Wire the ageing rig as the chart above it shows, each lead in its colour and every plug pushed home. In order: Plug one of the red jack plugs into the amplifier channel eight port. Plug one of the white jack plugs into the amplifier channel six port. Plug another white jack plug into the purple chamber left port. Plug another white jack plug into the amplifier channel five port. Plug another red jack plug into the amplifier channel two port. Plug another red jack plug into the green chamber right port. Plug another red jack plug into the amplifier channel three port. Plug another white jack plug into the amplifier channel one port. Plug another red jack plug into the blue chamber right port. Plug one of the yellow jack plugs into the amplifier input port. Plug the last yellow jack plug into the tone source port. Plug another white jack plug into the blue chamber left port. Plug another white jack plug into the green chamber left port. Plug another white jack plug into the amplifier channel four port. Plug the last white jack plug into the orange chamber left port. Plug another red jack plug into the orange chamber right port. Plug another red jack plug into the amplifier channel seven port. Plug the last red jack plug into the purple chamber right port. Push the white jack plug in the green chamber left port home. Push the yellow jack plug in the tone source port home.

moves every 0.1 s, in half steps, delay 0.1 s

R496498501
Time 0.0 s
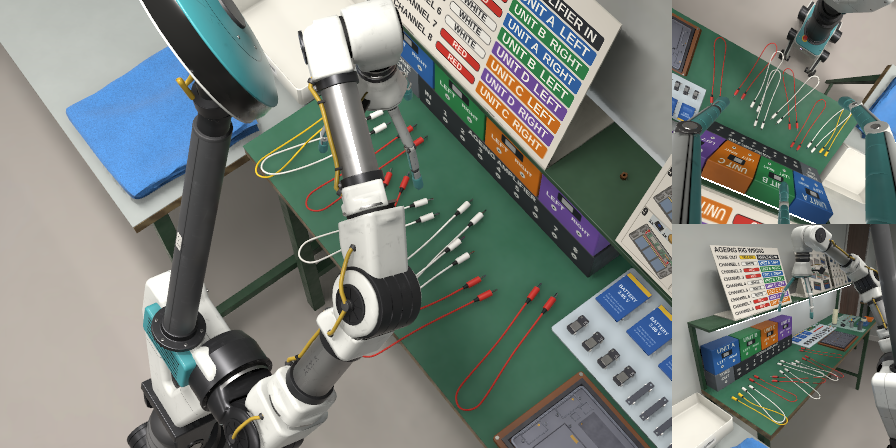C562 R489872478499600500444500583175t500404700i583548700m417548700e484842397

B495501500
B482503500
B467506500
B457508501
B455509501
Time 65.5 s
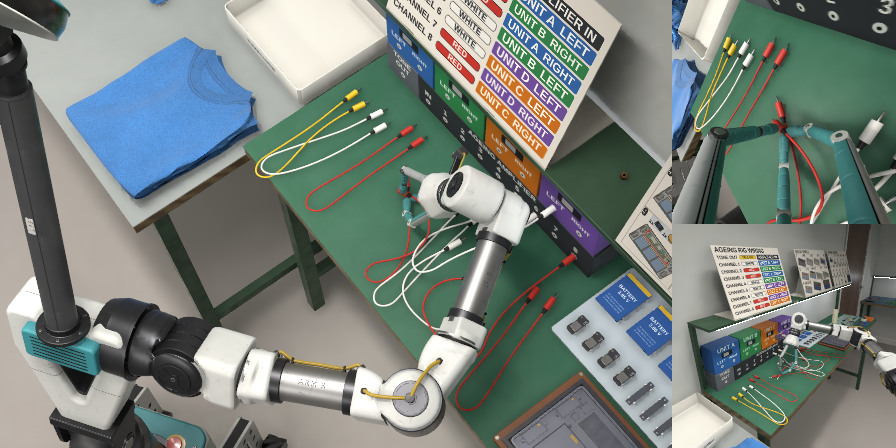C562 R498956498464582544553557438012t500484699i509506698m491505698e494919384

Ri503501501
Rt500500501
Rt500501500
hold
hold
R496496501t500501499i499500499
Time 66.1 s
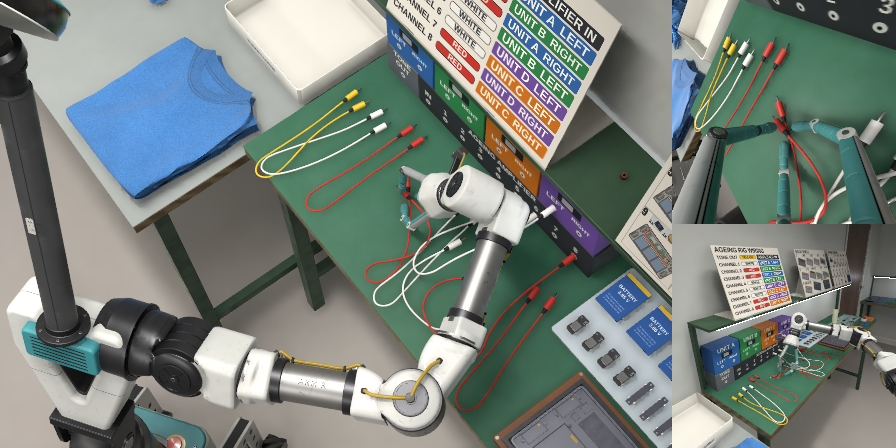C562 R498956498464582544553557437025t500481700i517510700m484509699e494919384

R496494506t500511497i486492495m512493496
Rt500502500i498499500m501499500
Rt500506499i492496498m508495498
Rt500518493i478488490m522487490
Rt500504499i495497499m505498499
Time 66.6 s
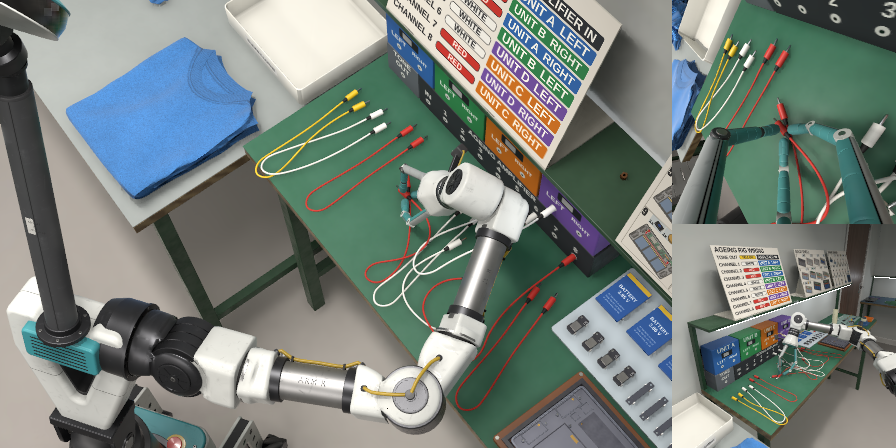C562 R498955499464582544553557437010t500488698i510506698m490505698e495918385

Rt500493503i506504503m494505503
Ri509506504m492508504
Rm493505503
Ri502501500m498501500
Ri499500500
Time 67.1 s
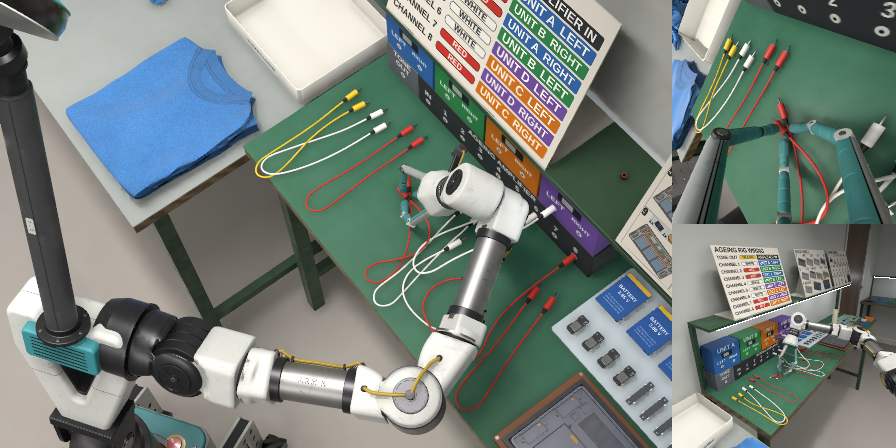C562 R498955499464582544553557437018t500485700i514508700m486508700e494918385

hold
hold
R496500499
R494504502
hold
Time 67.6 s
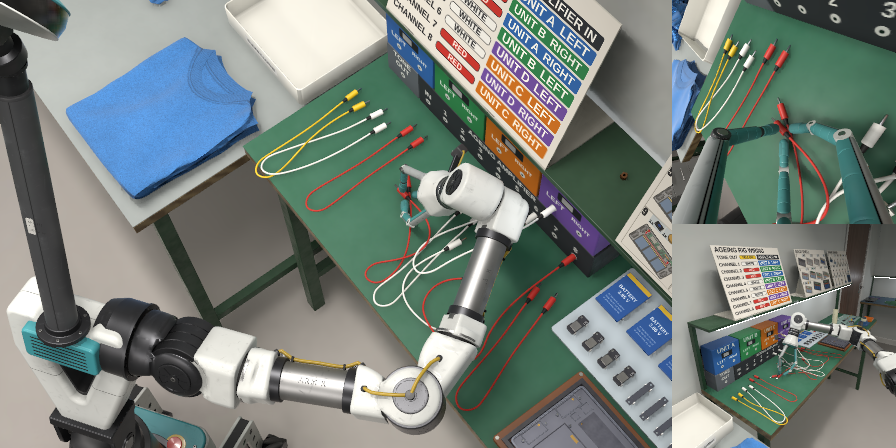C562 R498956499464582544553557438017t500485700i513508700m487508699e494918385

hold
hold
hold
Rt500490500i487492496m513492497
Ri482490492m518490493
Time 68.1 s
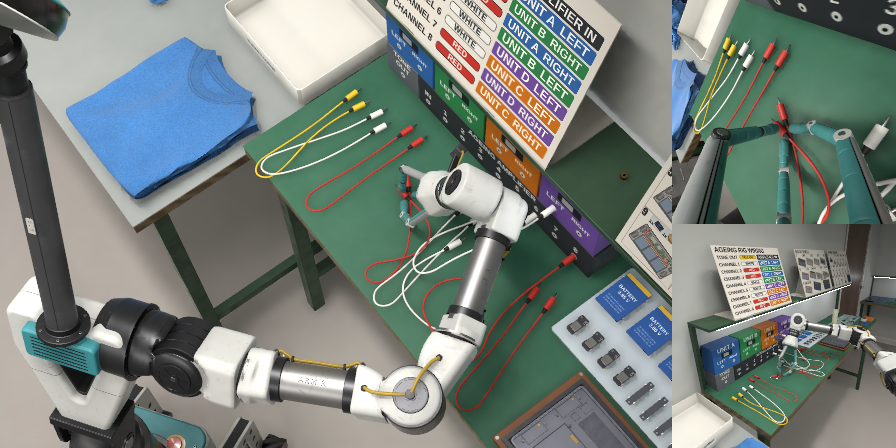C562 R497956499464582544553557437017t500485700i513508700m487508699e495918385

Ri484491493
Ri480491490m521491490
Ri476493489m524494489
Ri474497489m526497489
Ri472501489m529502489
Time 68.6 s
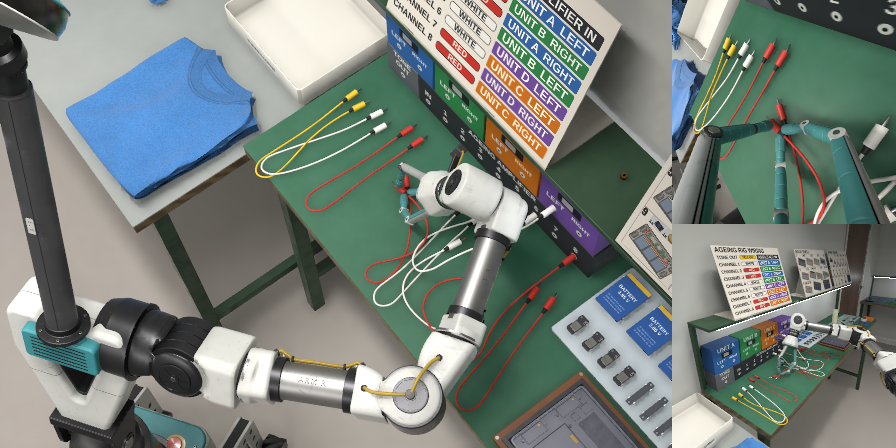C562 R497956499464582544553557437013t500475700i507498696m493498696e495918385

Ri471503488m529503488
Ri471503488m529503488
Ri477496490m522498490
Ri498488498m500500501
Ri508489502m487501507
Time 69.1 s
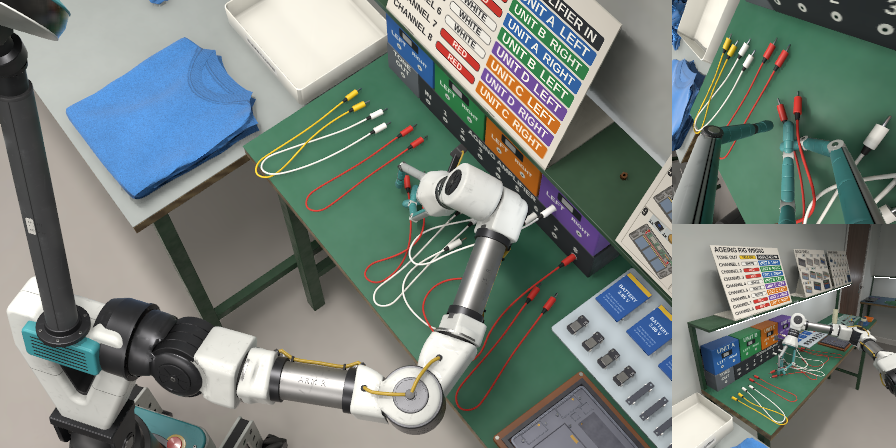C562 R497956499464582544553557437028t500475700i485507689m520495684e495918385

Ri509491502m487503507
Ri506493501m490505506
hold
Ri501495499
hold
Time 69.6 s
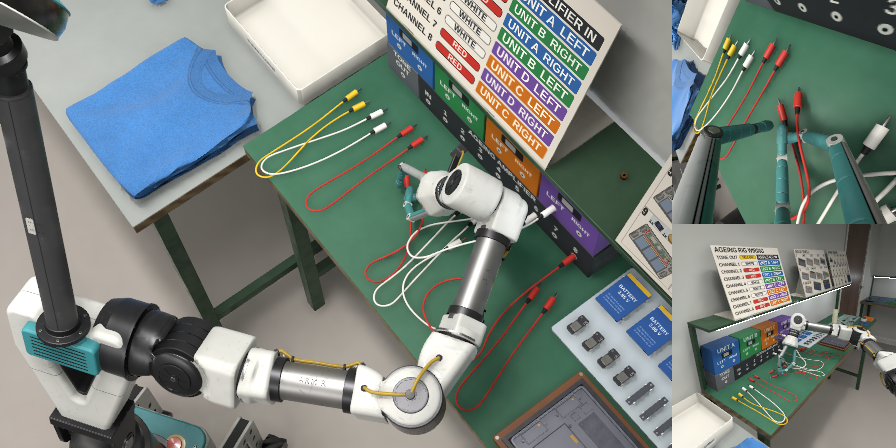C562 R497956499464582544553557437016t500475700i495503694m509492689e495918385

Rt500506500i522507506m474518510
R497494499t500501500i526510506m470521510
R497490499t500493500i528511505m468522509
R497486499t500485500i525512501m479513502
R498486501t500483500i527514500m483510500
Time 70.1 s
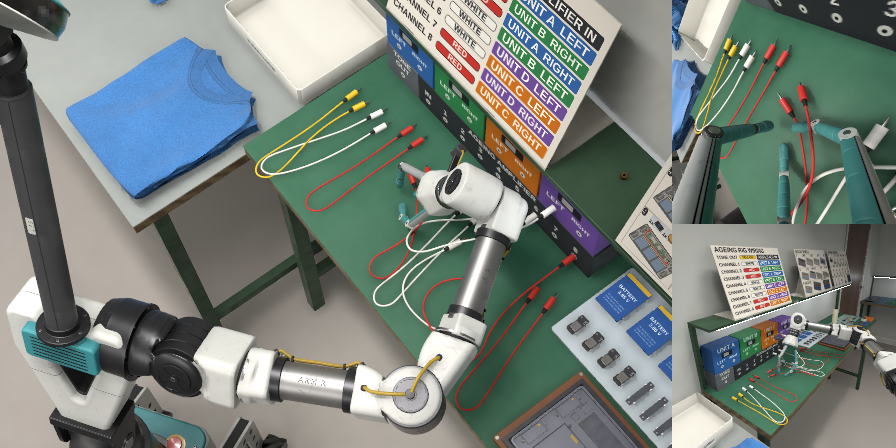C562 R497955499464582544553557438037t500473700i519512699m478513699e495918385

R500486500t500483500i530516499m484509500
R500486500t500483500i529516498m484509500
R500486500t500485500i527516497m486508500
R501486502i519512498
R500484500
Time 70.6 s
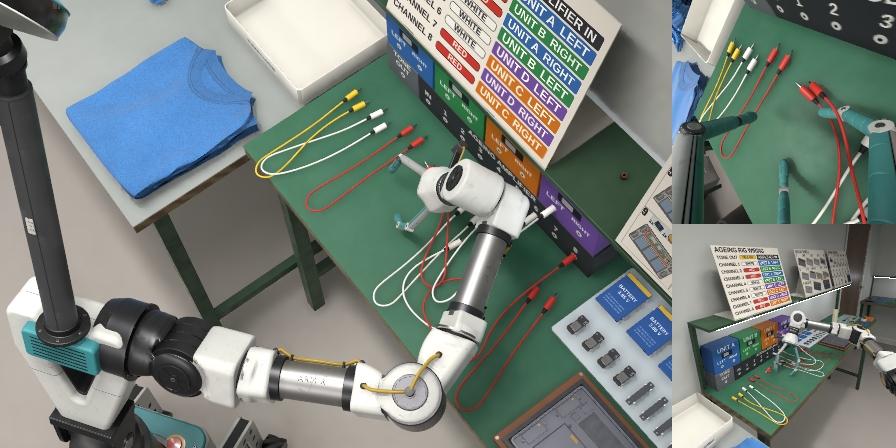C562 R498953499464582544553557437105t500446700i560534697m454527700e495916385

R498482501i496498502
R498480501i486492503
R500480500i484491503
R500482500
R500482500
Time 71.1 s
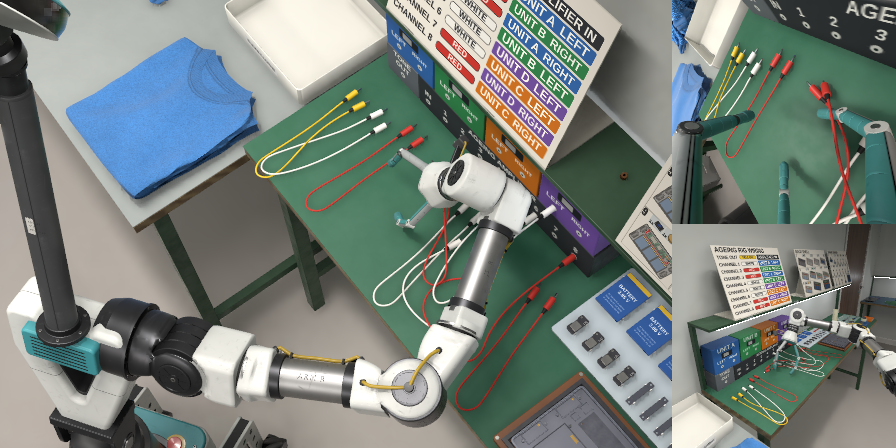C562 R498950500464582544553557437103t500444700i554531699m452528699e495914387

R498486501
hold
hold
hold
R493482498
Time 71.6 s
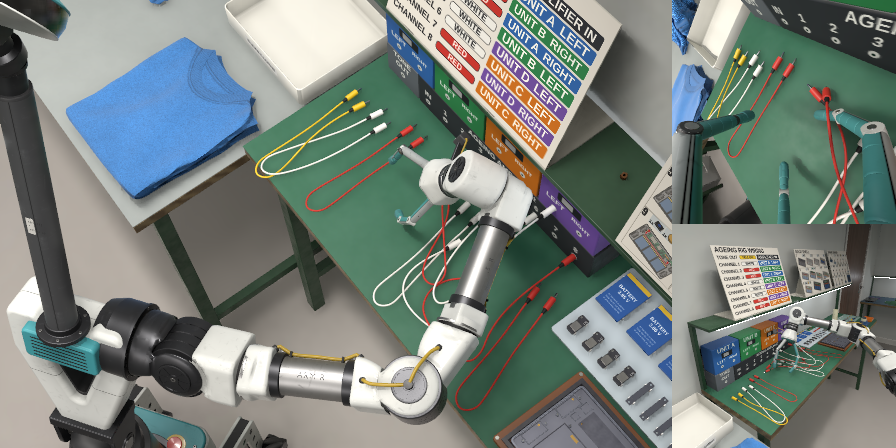C562 R499948500464582544553557437100t500444700i550529700m452528699e495913387

R489468497500502500500
R473462494500506500500
R459470490500510500500
R449482487500512500500
R447490486500514500500
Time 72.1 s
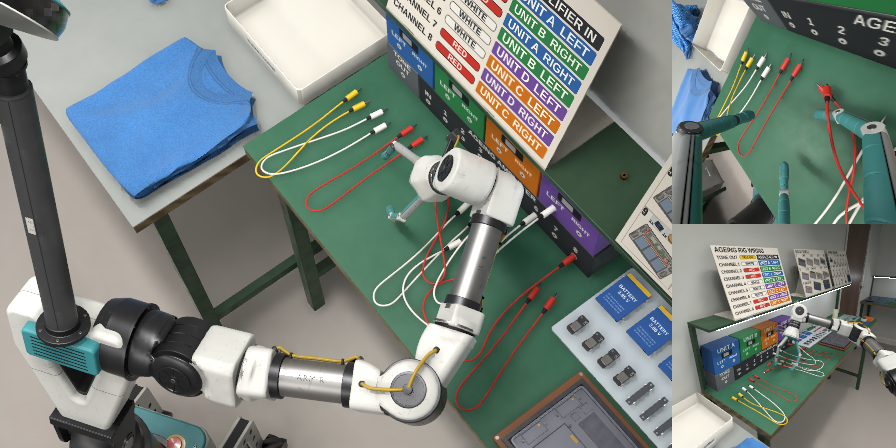C562 R494943500466582546550557435100t500444700i550529700m452528699e495913386

R446496484500514500500
R446498484500514500500
R449508485500512500500
R453518486500510500500
R462528487500508500500
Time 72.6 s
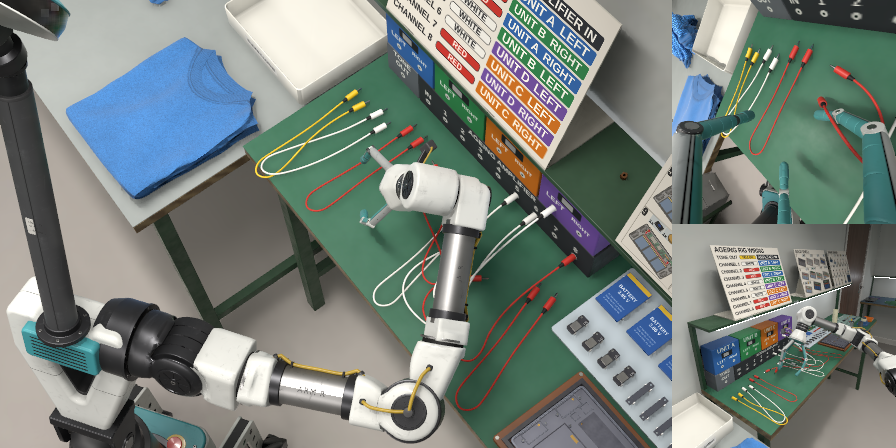C562 R483943497471582549543557430100t500444700i550529700m452528699e494922382

R471530489
R482522491
hold
hold
hold
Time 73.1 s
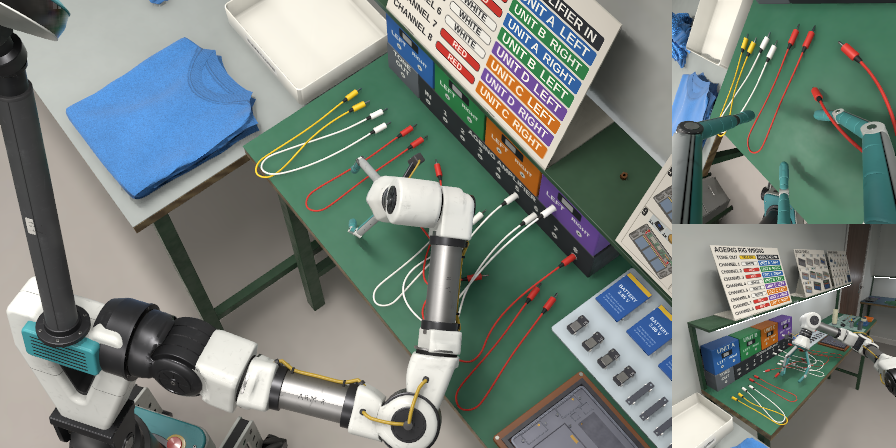C562 R479948495472582550541557429100t500444700i550529700m452528699e493929380

R497498505490504495500t500497500i502501500m497502500
R499500511480508490500t500491500i507504500m492504500
R499500517472512486500t500488500i510506500m489506500
R502500518472512486500
R504498518472512486500e502406550
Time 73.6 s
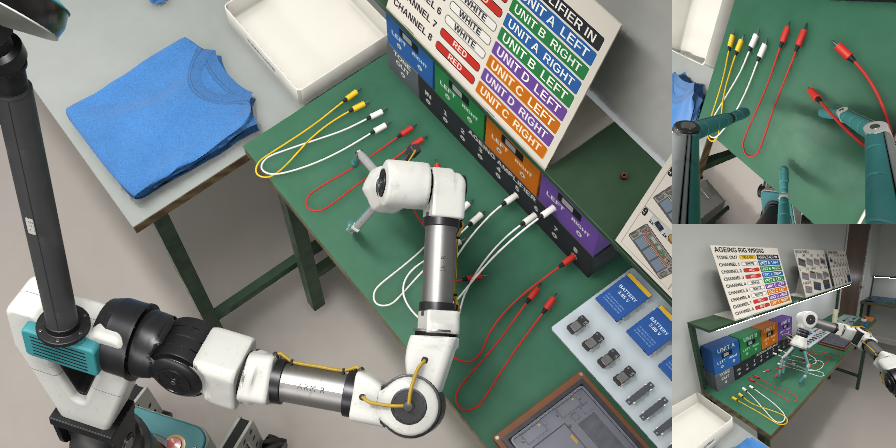C562 R480949497479589541540546421119t500434700i557533700m443533700e494919383

R508496516472512486500e499414553
R512494517472510484500e495416561
R514488516474510485500
R517480513482506489500
R519470506490504495500
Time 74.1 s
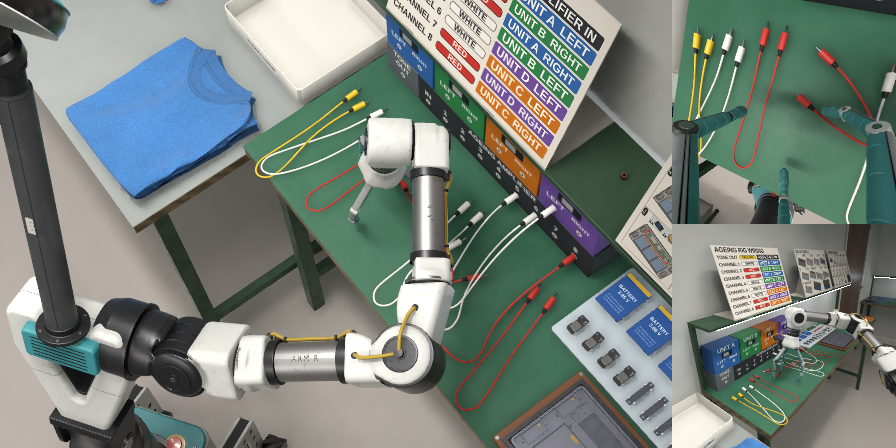C562 R483949499491597523537525411124t500432700i559534700m440534699e494898395

R518460503
R513456500
R504466501
R500482500
hold
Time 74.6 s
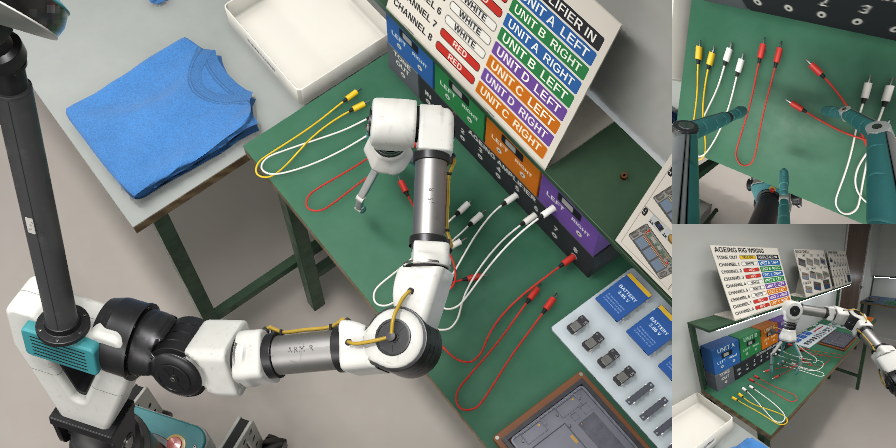C562 R487942500493598519536520409124t500432700i559534700m440534699e492892399

hold
Rt500502500i498499500m502499500
Rt500507500i493496500m507496500
Rt500511500i490494500m510494500
Rt500511500i490494500m511494500
Rt500511500i490494500m511494500
Rt500511500i490494500m511494500
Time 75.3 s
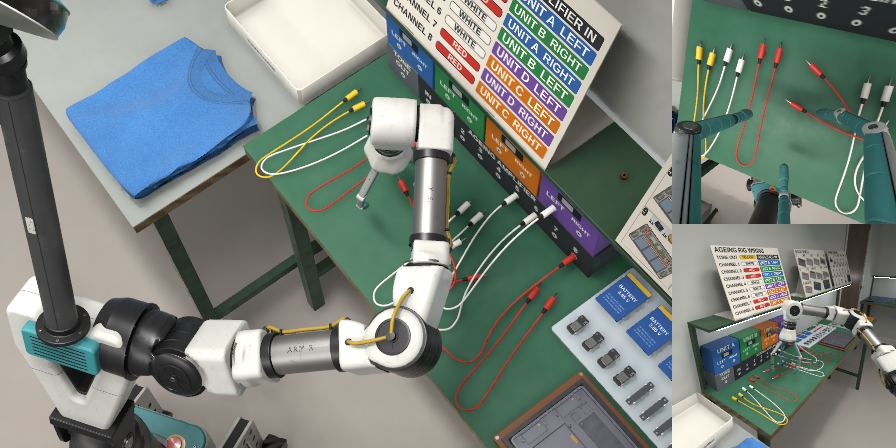C562 R487942500493598519536520409103t500442700i550529700m450529699e492891399

Rt500512500i490494500m510494500
Rt500512500i490494500m510494500
Rt500512500i490494500m510494500
Rt500512500i489494500m510494500
Rt500513500i489494500m510494500
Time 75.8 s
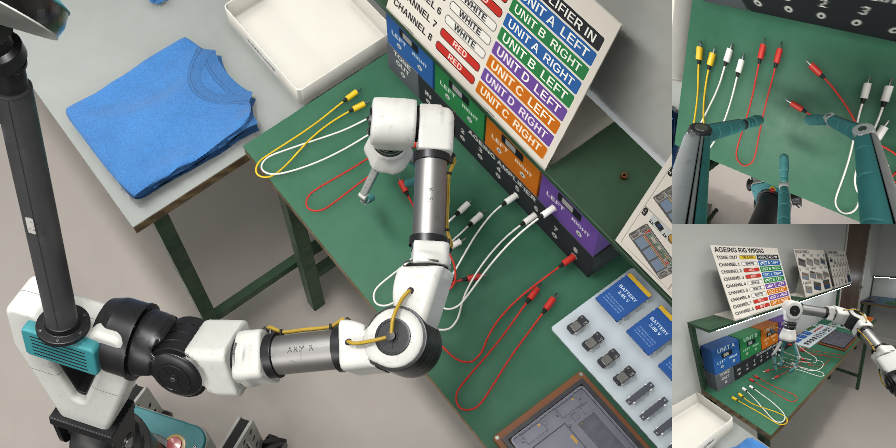C562 R487942500493598519536520409066t500461700i535520700m466520699e492891399

Rt500513500i489494500m510494500
Rt500513500i489494500m510494500
Rt500513500i489494500m510494500
Rt500506500i490494500m510494500
Rt500505500i495497500m505498500
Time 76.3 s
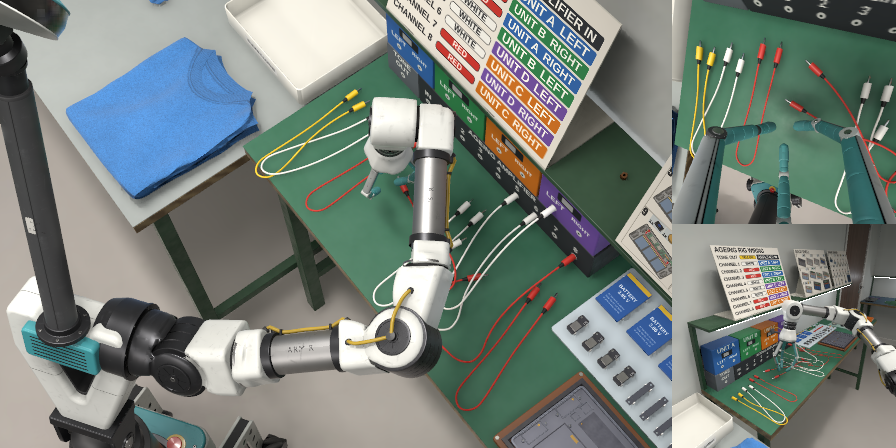C562 R487942500493598519536520409028t500482700i518511700m481511700e492891399

Rm501500500
Rt500508498i493496498m506497498
R501498497502500499500t500501500i499499500m502499500
R515500495506502500500t500499500
R532504489511504503500
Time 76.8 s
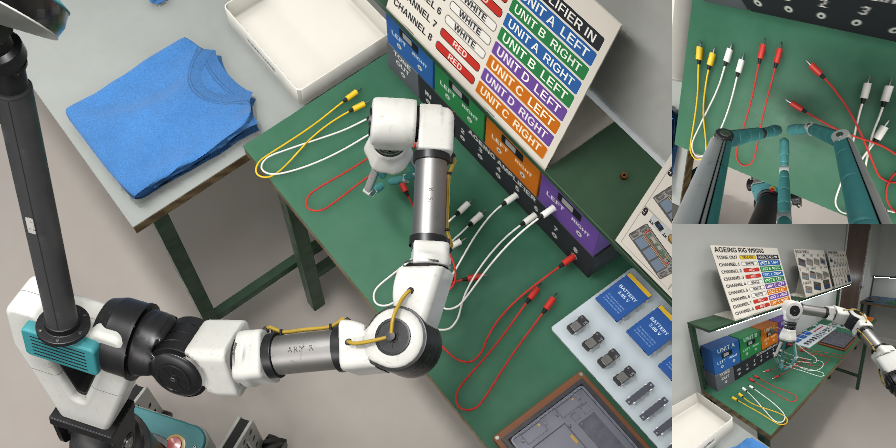C562 R487942500493598519536520409008t500490699i509505699m490506699e492892399

R546508485521508506500
R549510484530510509500
R546512485535512510500
R541510484537512509500
R537510485537512509500
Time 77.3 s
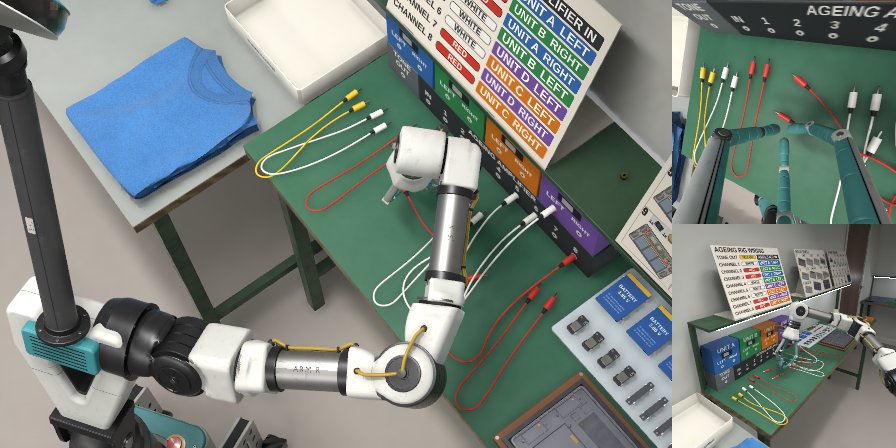C562 R496944499490594533531535411013t500487700i511506700m489507699e494906389

R537510485537512509500
R537512485537512509500
R539512485535512510500e479614461
R544514485535514511500e473606465
R546516485535512510500
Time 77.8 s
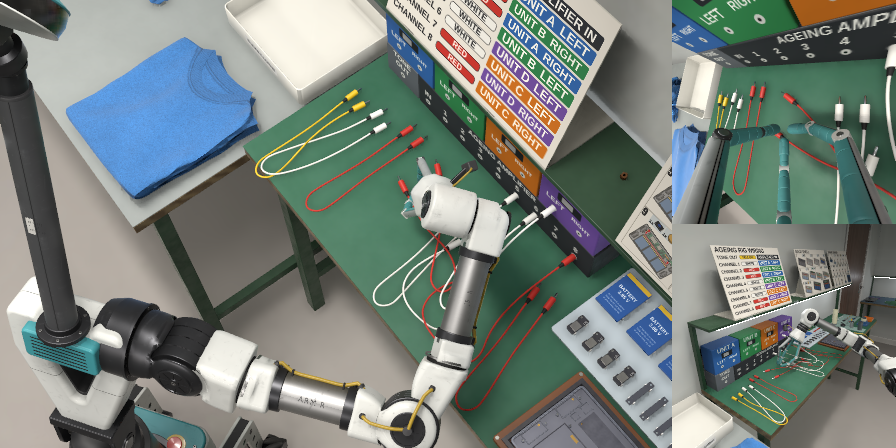C562 R505946498489580560520561423013t500487700i511506700m489507699e492934378

R544514485526510508500
R536510488516506503500
R521502493
R507500496
R499498498502500499500
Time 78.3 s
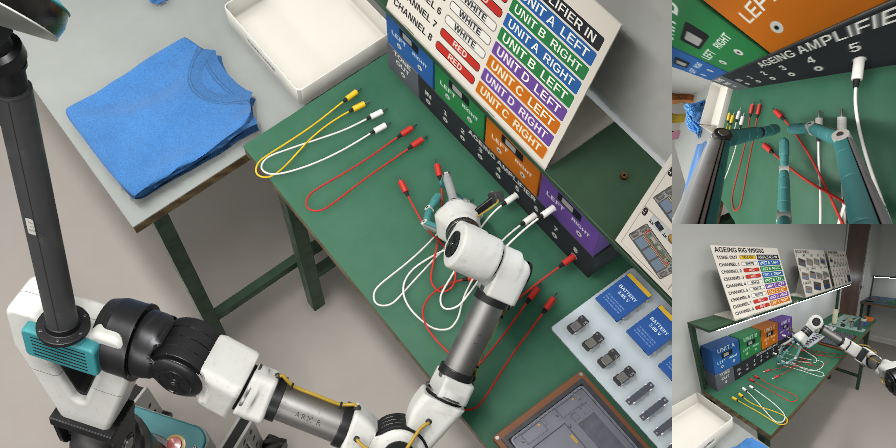C562 R515948496489565575510576436013t500487700i511506700m489507699e487948374

hold
R497496499
R496496501
R493504523
R489514548
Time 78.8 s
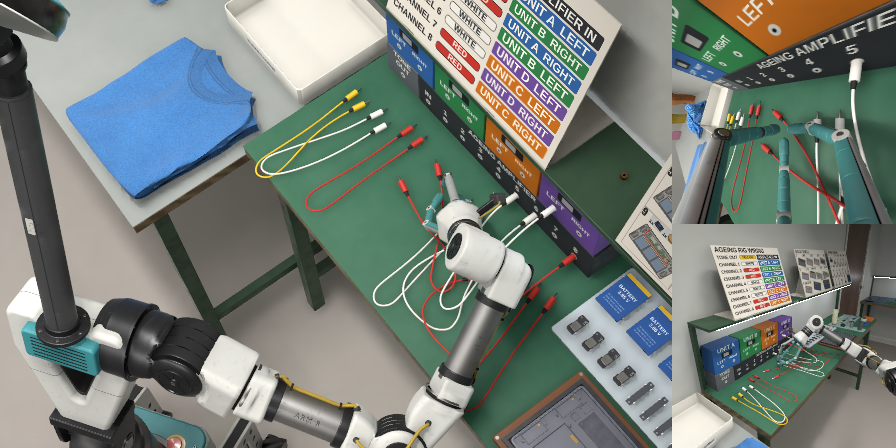C562 R515948496490564576510577437013t500487700i511506700m489507699e487949374

R487526563
R487532563
R489534548
R491532530
R494522515
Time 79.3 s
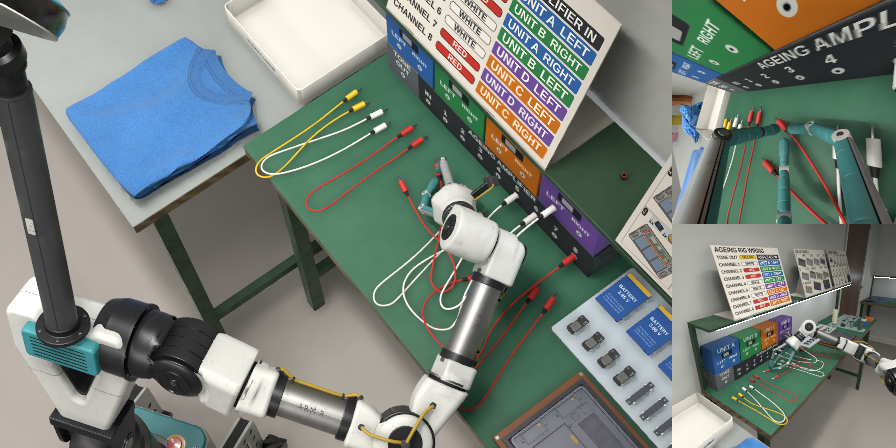C562 R514954508489565575510576436013t500487700i511506700m489507699e490943377

hold
hold
R497502499i501502500
Rm499502501
Ri501503500m499503501
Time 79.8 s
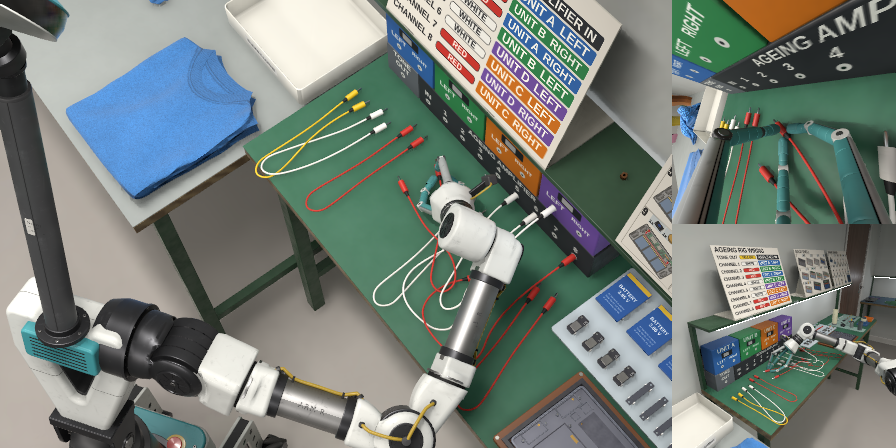C562 R513957510490564576510577437012t500487700i511505699m489505699e490943377

Rt500489500i487494495m513494495
Ri478489490m522489490
Ri480490491m520490491
Ri483495493m518496493
Ri485500495m516501495
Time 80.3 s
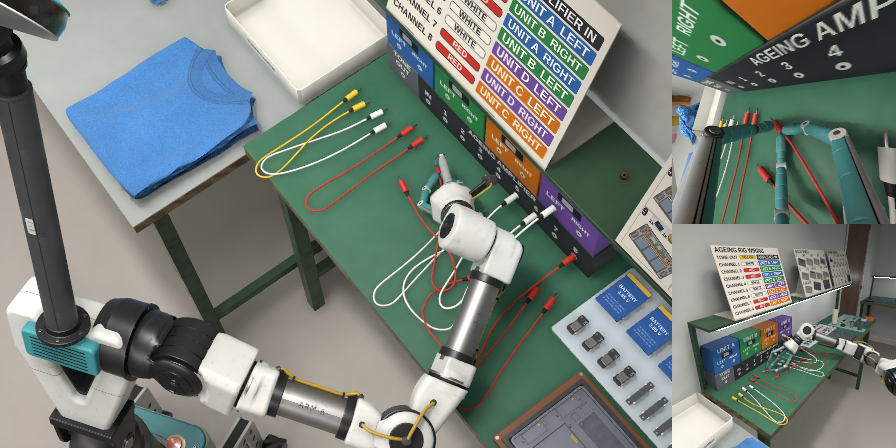C562 R513958510489564576510577436012t500477700i507499697m493499697e490943377

hold
hold
hold
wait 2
R492486496500510500500
R487476494500520500500
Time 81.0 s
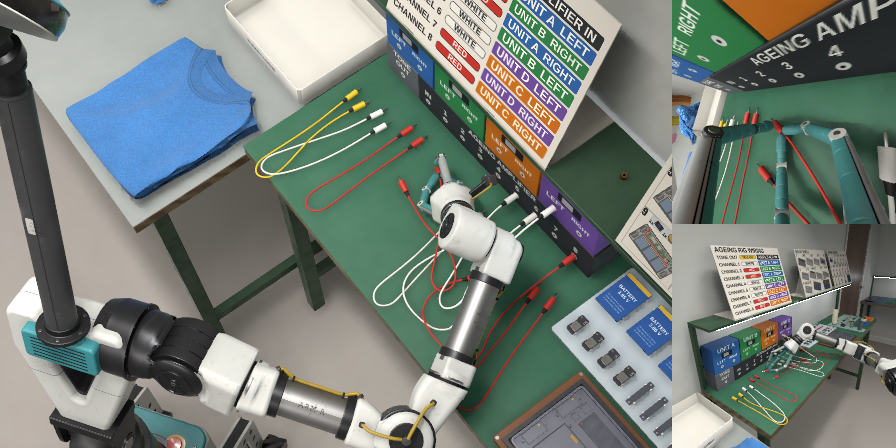C562 R513958510490564576510577436013t500476700i507500697m493500697e490943377

R481470494500532500500
R478474499500540500500
R480480504500544500500
R480484509500544500500
R480486511500544500500
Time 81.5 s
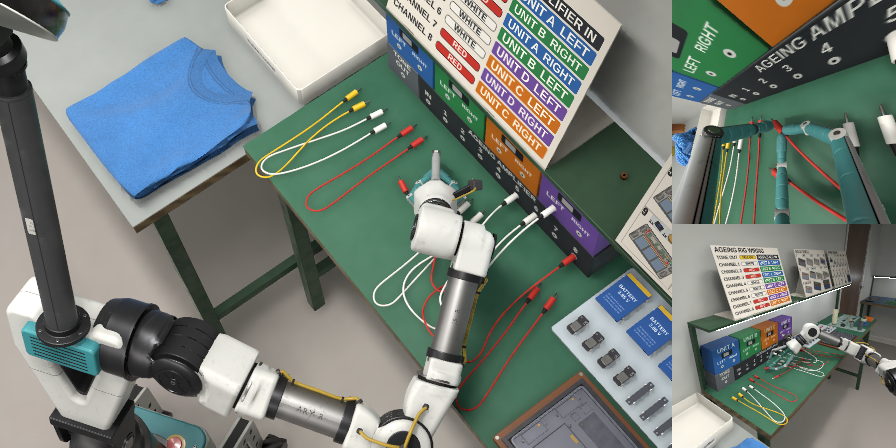C562 R512954509505564576497577436012t500476700i507500697m493500697e489944375

R481488513500544500500
R482492515500544500500
R484494516500544500500
R485494518500544500500
R485494520500546500500
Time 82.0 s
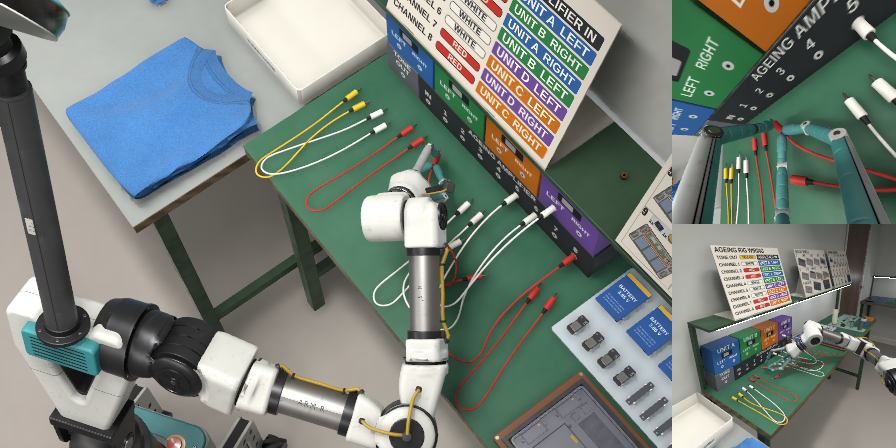C562 R510952512533564569473576441012t500476700i507500697m494500697e492934378

R487496519500546500500
R490498520500546500500
R496500520500544500500
R501498521500542500500e490384585
R508498523500534500500e489416575
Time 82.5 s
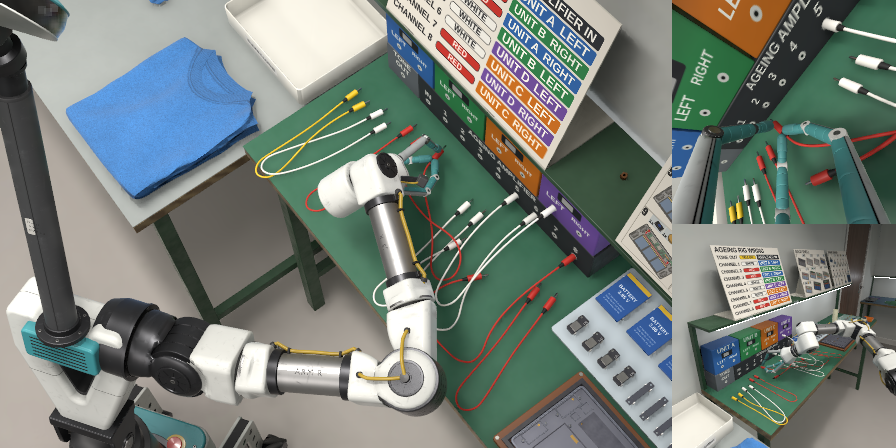C562 R510952516555564554455577454012t500476700i507500697m494500697e494904391

R512500523500522500500e492450558
R511500515
hold
R500496500
hold
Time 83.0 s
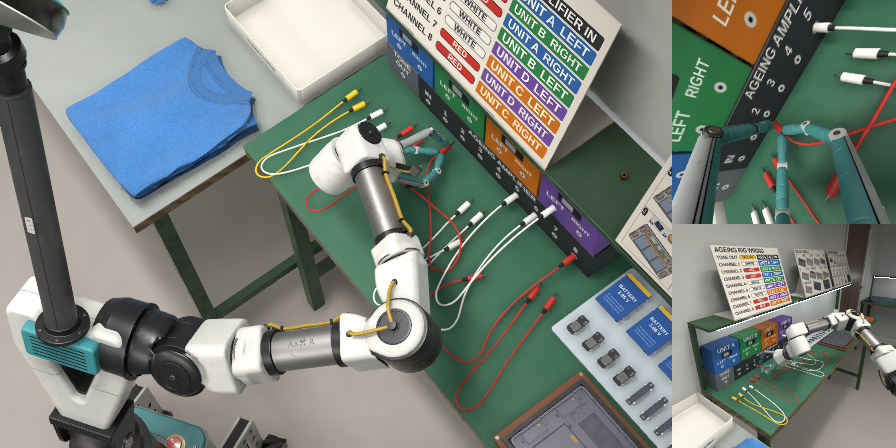C562 R513952519563564544448576462012t500476700i507500697m494501697e492892402

hold
hold
R503496503501506502500
R509496509499510503500
R513496513499510503500
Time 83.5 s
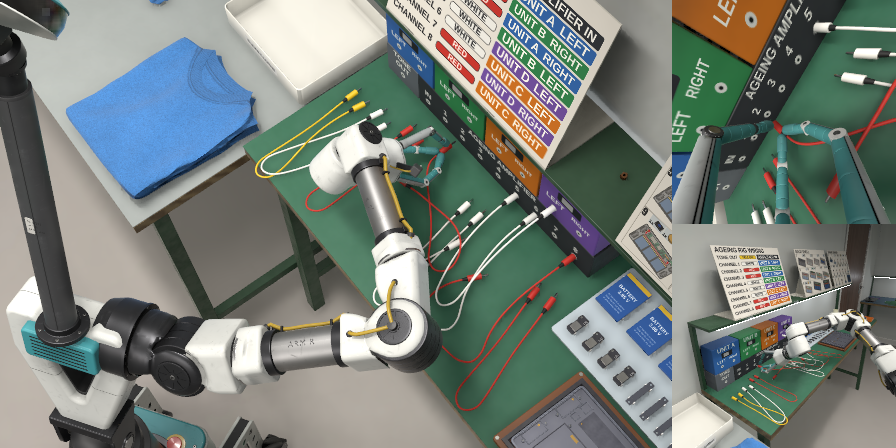C562 R513952520563565544448576462012t500476700i507500697m494501697e492892403

R512496511
R511496507
R508496504
R508494504
R508492504
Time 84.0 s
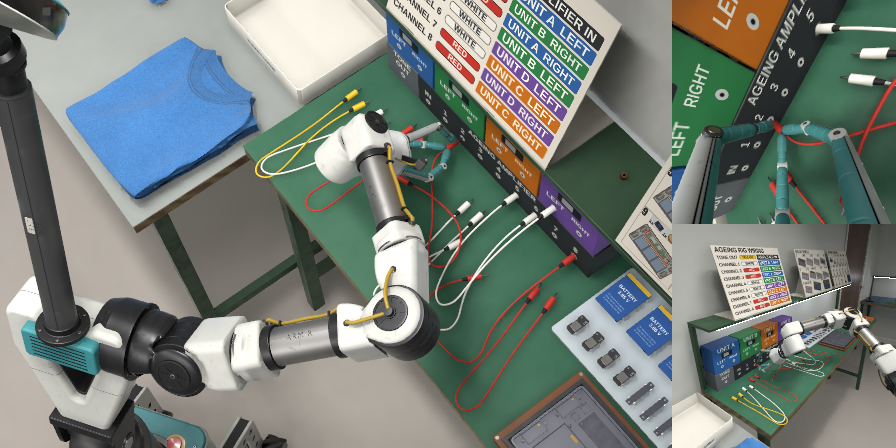C562 R516952522564566540445575464012t500476700i507500697m494501697e492889406

hold
hold
hold
R504496507
R510496511
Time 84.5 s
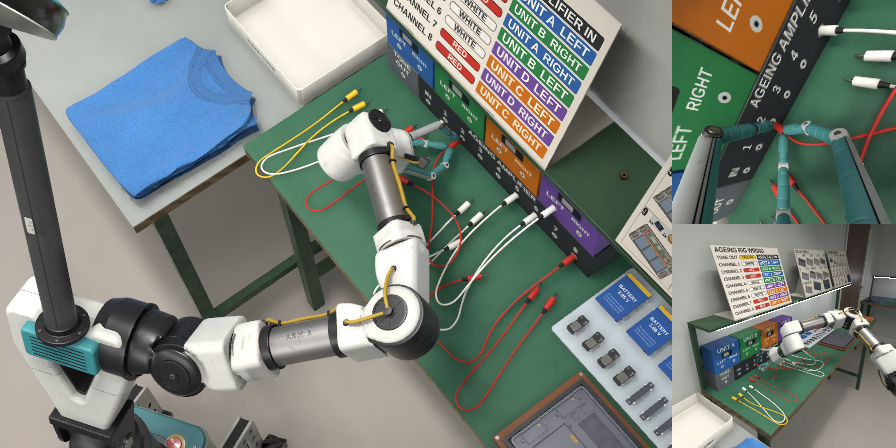C562 R517952522564566540445575464013t500476700i508501697m494502697e492889406

R516492516
R518490515
R520488515
R520492515501500497500
R516494511i484492494m515492494
